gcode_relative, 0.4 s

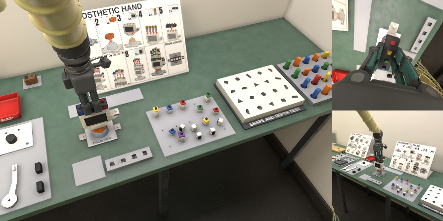R 694 -313 152, 0 0 -100, -95 -30 0, 31. Base. Camera 185 -496 751, 62 -5 -78, -6 -100 2

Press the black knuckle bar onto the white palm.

G91 G1 X-0.1 Y1.0 Z1.4 A0.2 B0.1 C0.0 S45.6
